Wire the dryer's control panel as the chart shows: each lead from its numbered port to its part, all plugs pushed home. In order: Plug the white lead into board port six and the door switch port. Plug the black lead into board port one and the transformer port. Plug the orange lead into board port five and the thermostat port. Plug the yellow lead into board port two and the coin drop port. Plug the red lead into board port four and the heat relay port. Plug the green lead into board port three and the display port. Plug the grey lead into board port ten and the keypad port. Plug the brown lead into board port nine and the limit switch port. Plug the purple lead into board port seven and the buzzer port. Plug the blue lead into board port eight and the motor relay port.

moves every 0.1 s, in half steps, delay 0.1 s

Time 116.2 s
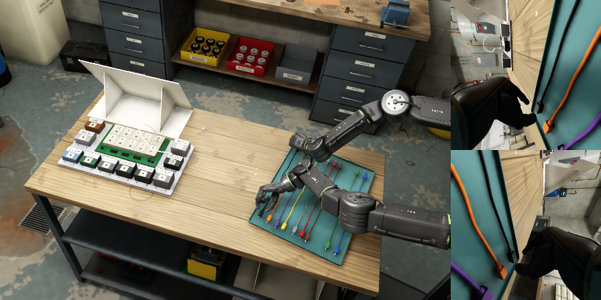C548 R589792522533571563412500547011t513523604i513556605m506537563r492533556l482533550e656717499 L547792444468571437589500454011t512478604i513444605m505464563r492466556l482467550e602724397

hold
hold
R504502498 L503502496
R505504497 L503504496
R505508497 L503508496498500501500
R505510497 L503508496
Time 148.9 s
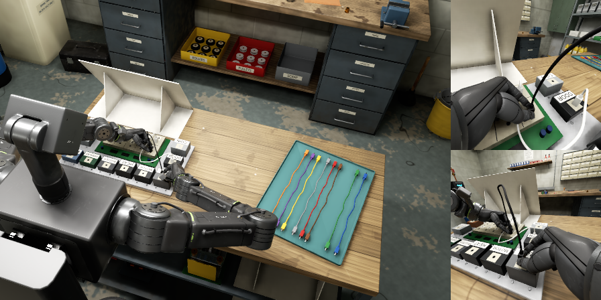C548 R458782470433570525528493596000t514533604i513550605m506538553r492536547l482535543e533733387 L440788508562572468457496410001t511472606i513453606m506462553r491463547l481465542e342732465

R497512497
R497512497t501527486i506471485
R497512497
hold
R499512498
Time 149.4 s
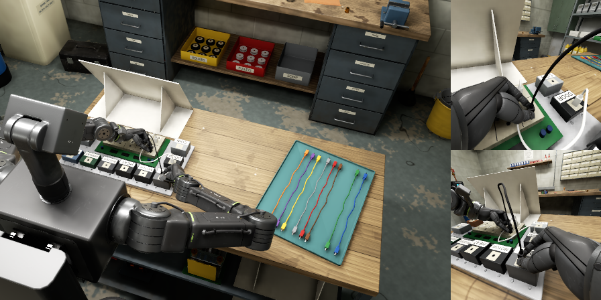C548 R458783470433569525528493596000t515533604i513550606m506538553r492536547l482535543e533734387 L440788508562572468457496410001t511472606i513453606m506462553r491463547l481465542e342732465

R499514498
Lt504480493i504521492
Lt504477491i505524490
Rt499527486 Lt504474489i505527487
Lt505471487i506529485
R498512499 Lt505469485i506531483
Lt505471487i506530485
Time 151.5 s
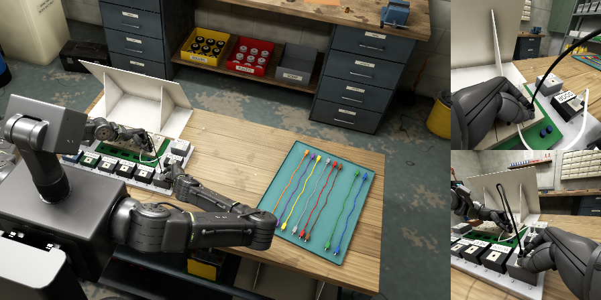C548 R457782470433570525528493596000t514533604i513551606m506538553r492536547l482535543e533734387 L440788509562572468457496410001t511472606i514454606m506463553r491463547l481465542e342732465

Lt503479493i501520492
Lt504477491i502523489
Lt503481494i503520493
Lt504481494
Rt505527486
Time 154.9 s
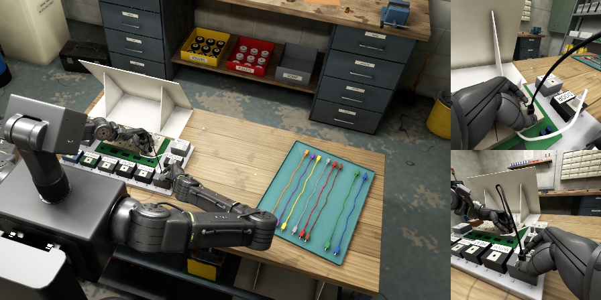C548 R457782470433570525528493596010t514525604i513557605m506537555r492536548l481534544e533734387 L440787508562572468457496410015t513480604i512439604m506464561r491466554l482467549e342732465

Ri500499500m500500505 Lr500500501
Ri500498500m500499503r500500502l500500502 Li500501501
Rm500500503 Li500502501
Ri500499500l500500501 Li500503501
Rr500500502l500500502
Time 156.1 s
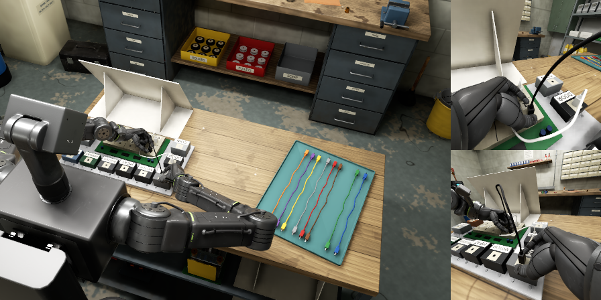C548 R458782470433570525528493596014t513521604i513558605m505537562r492534555l482533550e533733387 L440787508562572468457496410014t513479604i513443605m506464562r491466555l482467550e342732465

R519462492 L483466507
R524446489499500498500 L478452509
R526432488497500497500 L476440510501498502500i500499500
R526420488496500493500 L476432510502498506500
R526416490495500491500 L478428509504496507500
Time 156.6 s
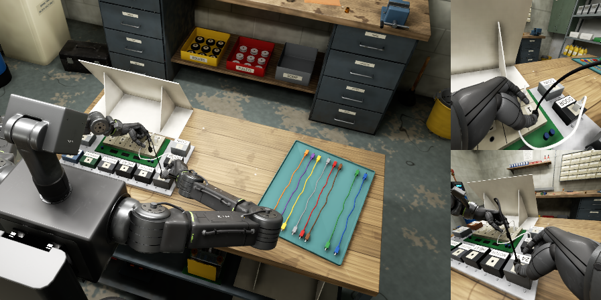C548 R461774468433570525528493596014t513521604i513558605m505537562r492534555l482533550e536727385 L436781510561572468458496409014t513479604i513443605m506464562r491466555l482467550e338729465

R527414494495500489500 L480426508505496509500
R531416499494500487500e515430495 L479424506505496509500
R537422512493500485500 L475424506505496509500
R543430524493500485500 L472426504505496511500
R549440537491500486500 L468428504506494513500
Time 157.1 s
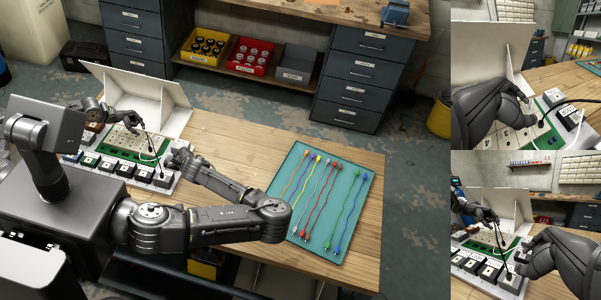C548 R468758468439576522528495596014t513521604i513558605m505537562r492534555l482533550e540714383 L432766512558576472460496408014t513479604i513442605m506463562r491466555l482467550e333721465

R551446545491502486500 L464430505506494513500
R553452551491502486500 L457434505507494515500e474456496
R554456553493500485500e494464529 L454436506509494514500e473456494
R556458552493500483500 L451438504509494514500
R558456551493500483500 L451436503509494514500
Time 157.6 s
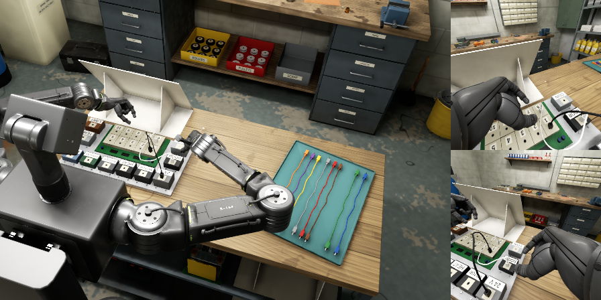C548 R478748477447583518529498596014t513521604i513558605m505537562r492534555l482533550e540705386 L425753514552583478465497407014t513479604i513442605m506463562r491466555l482467550e328712464

R558456551493502483500 L451438503507494517500
R554458553493502485500 L451440503507494517500
R548464546494502487500 L457448503507494515500
R539470538496500489500 L466456504505494511500
R527478527498500492500 L476468503504496507500
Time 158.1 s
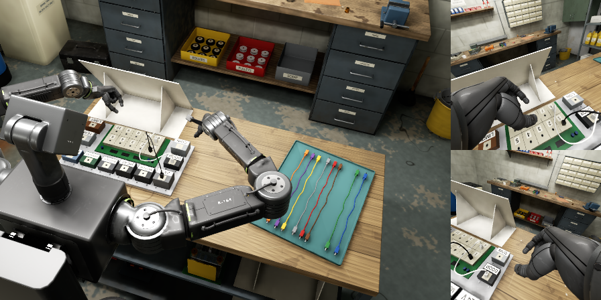C548 R490741487456589514529500596014t513521604i513558605m505537562r492534555l482533550e539700392 L415742515544589485469499405014t513479604i513442605m506463562r491466555l482467550e322706462

R518486518498500494500 L484478501504498505500
R509492508
hold
hold
hold
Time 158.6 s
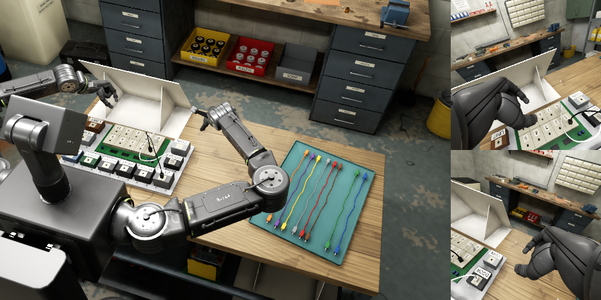C548 R494738491459590512529500596014t513521604i513558605m505537562r492534555l482533550e538698395 L411738516541590488471500404014t513479604i513442605m506463562r491466555l482467550e321704461

hold
L499498498 B500497500
B499491500
B498485500
B497479500
B497473500
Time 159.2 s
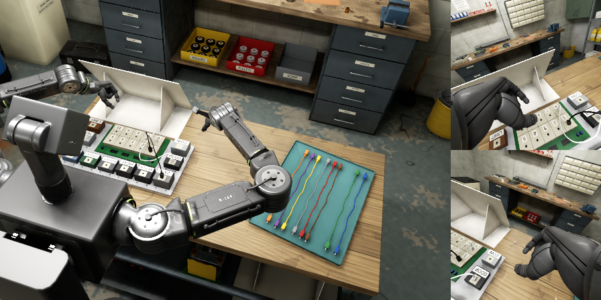C548 R496738490460591512529500596014t513521604i513558605m505537562r492534555l482533550e541698393 L414738515541590488471500404014t513479604i513442605m506463562r491466555l482467550e324704459

B497467500
B496462500
B495458500
B495453499
B494449499
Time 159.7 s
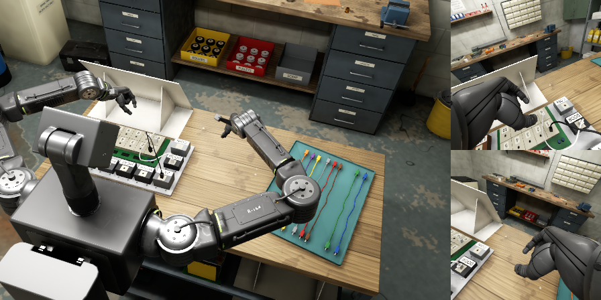C548 R514738483459591512529500596014t513521604i513558605m505537562r492534555l482533550e558698386 L432738508541590488471500404014t513479604i513442605m506463562r491466555l482467550e341704452

B494445500
B494441500
B493438500
B493435500
B493433500
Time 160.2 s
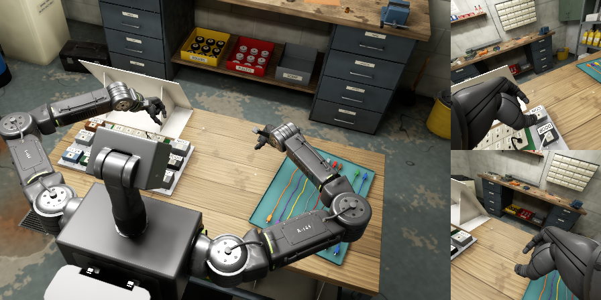C548 R543738470459591512529500596014t513521604i513558605m505537562r492534555l482533550e586698374 L460738495541590488471500404014t513479604i513442605m506463562r491466555l482467550e370704440

B492432499
B492431499
B492431500
B492431500
B492431499
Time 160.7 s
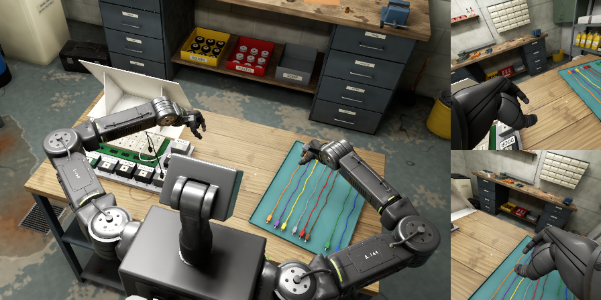C548 R577738455459591512529500596014t513521604i513558605m505537562r492534555l482533550e621698358 L495738480541590488471500404014t513479604i513442605m506463562r491466555l482467550e404704425

R499498498 B493432500
B493434500
B493436500
B493438500
B493441500
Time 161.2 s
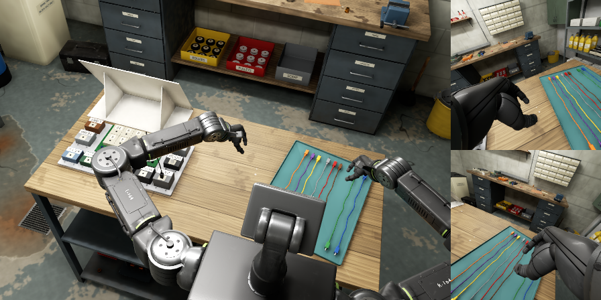C548 R612738440459590512529500596014t513521604i513558605m505537562r492534555l482533550e655698344 L530738465541590488470500404014t513479604i513442605m506463562r491466555l482467550e439704410

B494445499
B495450499
B495454500
B495458500
B496463500
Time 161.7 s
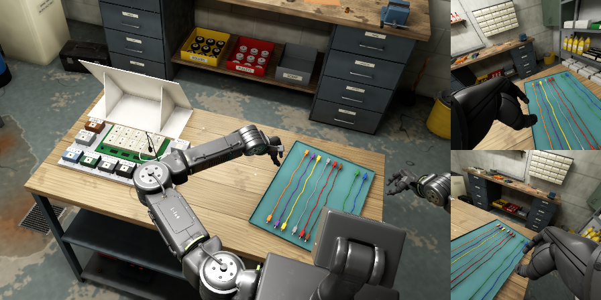C548 R639738428459590512529500596014t513521604i513558605m505537562r492534555l482533550e682698332 L557738454541591488470500405014t513479604i513442605m506463562r491466555l482467550e466704399

B497468500
B497474500
B497480500
B498486500
B499491500
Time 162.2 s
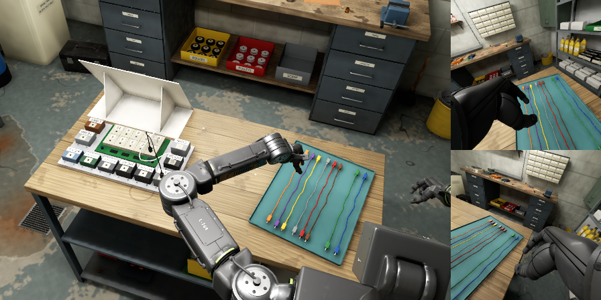C548 R654738422459590512529500596014t513521604i513558605m505537562r492534555l482533550e697698325 L572738447541591488470500405014t513479604i513442605m506463562r491466555l482467550e481704392

hold
B500495505
B499488512
B498480521
B498473528
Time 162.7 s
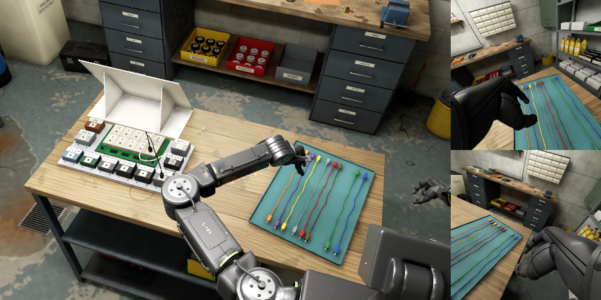C548 R655738422459591512528500596014t513521604i513558605m505537562r492534555l482533550e701698325 L572738446541590488472500404014t513479604i513442605m506463562r491466555l482467550e483704389

B497466535
B497460541
B497454547
B497449553
B497444558
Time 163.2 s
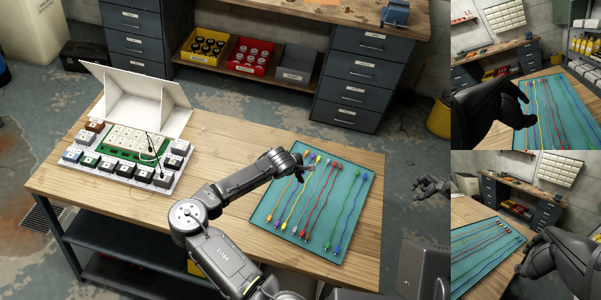C548 R656738425458591506514500599014t513521604i513558605m505537562r492534555l482533550e714698337 L571738437542590494486500401014t513479604i513442605m506463562r491466555l482467550e490704369

B497440562
B496437565
B496434567
B497433569
B497432570
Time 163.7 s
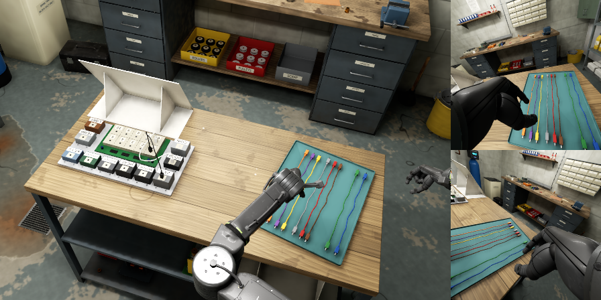C548 R655738432458591496490500600014t513521604i513558605m505537562r492534555l482533550e732698359 L569738423543590504509500400014t513479604i513442605m506463562r491466555l482467550e507704338

B497432570
B497434569
B497436566
B497438563
B497442560
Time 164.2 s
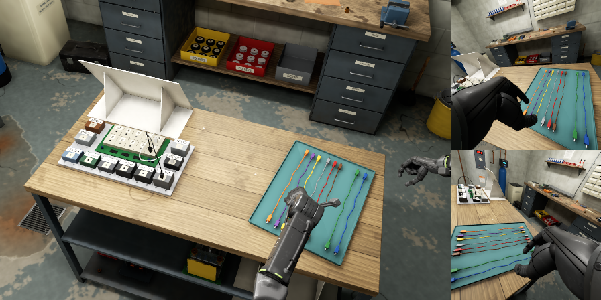C548 R652738439460591485464500593014t513521604i513558605m505537562r492534555l482533550e745698389 L571738408540590515535500406014t513479604i513442605m506463562r491466555l482467550e533704309

B497446556
B497451550
B497457544
B497463538
B497470532
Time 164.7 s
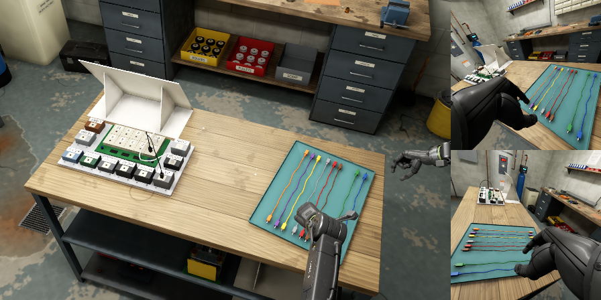C548 R648738444464590477446500584014t513521604i513558605m505537562r492534555l482533550e750698414 L576737398536590523553500415014t513479604i513442605m506463562r491466555l482467550e558704293

B498477524
B499484516
B499491509
B501495505
B504490508
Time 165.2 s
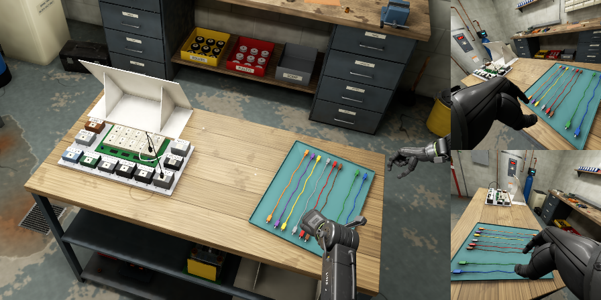C548 R647738446466590474439500580014t513521604i513558605m505537562r492534555l482533550e750698424 L578738394534590526560500420014t513479604i513442605m506463562r491466555l482467550e569704287

B508480517
B513468527
B517459534
L509498508 B520451540
B523445545
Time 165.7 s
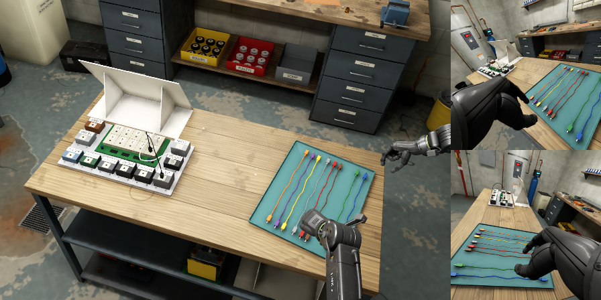C548 R642738452468591472434500575014t513521604i513558605m505537562r492534555l482533550e748698439 L578738395532590529566500425014t513479604i513442605m506463562r491466555l482467550e578704290

B525442549
B526441550
B525442549
B524445546
B521450541
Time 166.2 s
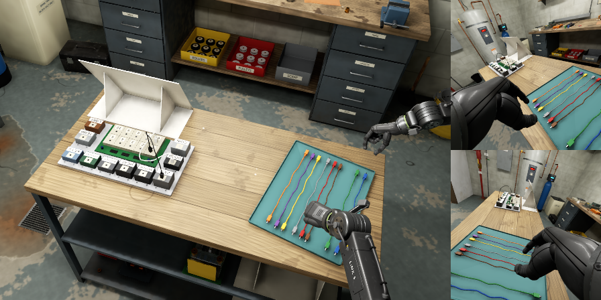C548 R632738471474591466421500561014t513521604i513558605m505537562r492534555l482533550e738698476 L579738403526590534579500438014t513479604i513442605m506463562r491466555l482467550e598704298

B518457535
B514466528
B510476520
B505488511
B504493504
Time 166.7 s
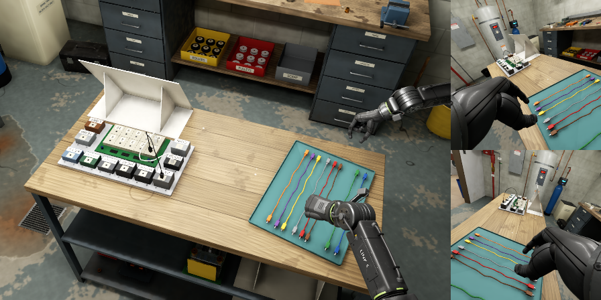C548 R623738482478590463414500551014t513521604i513558605m505537562r492534555l482533550e727698500 L579738408522591536586500448014t513479604i513442605m506463562r491466555l482467550e610704306

B509487502
B518475504
B526465506
L502502520497500499500 B529461507
L502500511 B526464506
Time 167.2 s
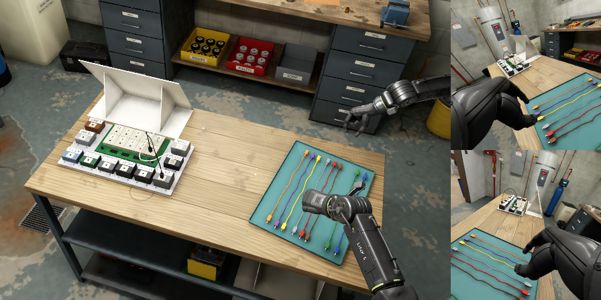C548 R620737491479591464413500550014t513521604i513558605m505537562r492534555l482533550e724698513 L577737416521590538586501450014t513479604i513442605m506463562r491466555l482467550e610704318

B520473505
B510486503
hold
hold
hold
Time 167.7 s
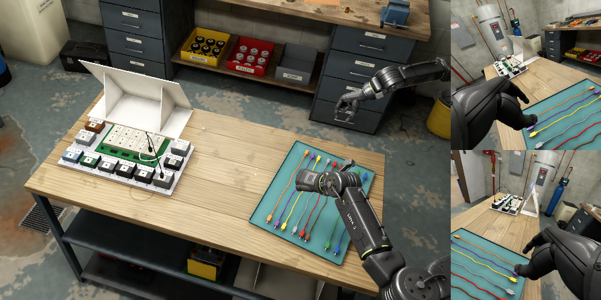C548 R617738506479590463412500548014t513521604i513558605m505537562r492534555l482533550e721698528 L575737431521591537587500451014t513479604i513442605m506463562r491466555l482467550e610704329

hold
hold
hold
hold
hold
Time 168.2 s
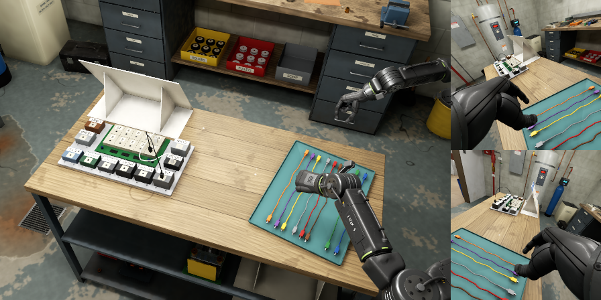C548 R617738506480590463413500549014t513521604i513558605m505537562r492534555l482533550e721698528 L575738431521590537587500451014t513479604i513442605m506463562r491466555l482467550e610704330

hold
hold
hold
hold
hold
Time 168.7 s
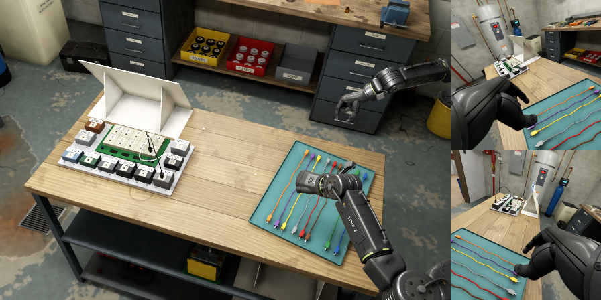C548 R617738505479591463413500548014t513521604i513558605m505537562r492534555l482533550e721698528 L575738430521590537587500451014t513479604i513442605m506463562r491466555l482467550e610704330

R501502497502500499500 L502502499498500501500i500501500
R497508499505500497500t500507499i501493499l500500499 L498508501495500503500t500493499i500507499
R490520503512500493500t500502500i500498500l501500500 L493518504488500507500t500498500i500502500
R483532507519500489500t500507498i501493498 L486530508481500511500t500493498i501507498
R476544511526500485500t499498500i499502500 L479544512472500516500t500501500i500498500
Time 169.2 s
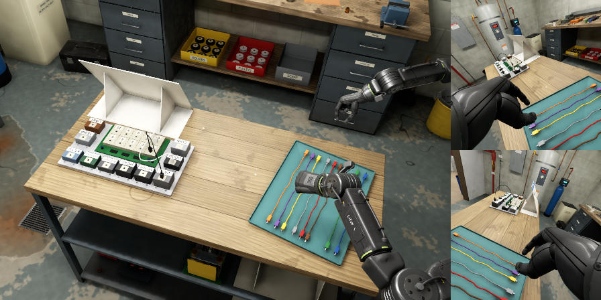C548 R616740506482592466412500548008t513525604i513554605m505537562r492534555l482533550e719698527 L574739430519592534587500451009t513476604i513446605m506463562r491466555l482467550e609704331

R470554512534500483500 L474556515467500519500
R467562511539500480500t500497501i499503501 L470564517462500522500
R467568511541500479500 L469568518461500524500
R466570512541500479500 L469572518461500524500
R465570515541502479500e416506465 L470574519461498524500
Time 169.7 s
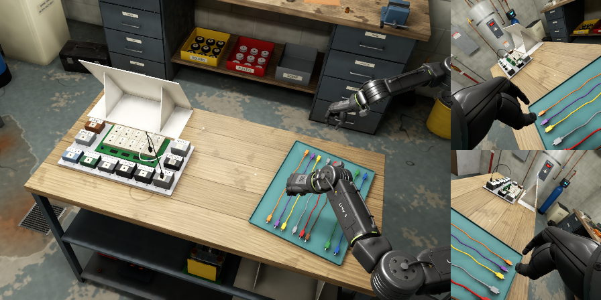C548 R610752509494599488412500548010t513523604i513555605m505537562r492534555l483533550e708699524 L568751433507599511587499451010t513476604i513444605m506463562r491466555l482467550e606705341

R465570515543502478500 L470574519459498525500e489512586
R467568514543500478500 L469574518459500525500e493514589
R466568512543500478500 L470570519459500525500e496514592
R466570512543500478500 L471570521458500524500e502522598
R467572511543500478500 L472570520458500524500e507528599
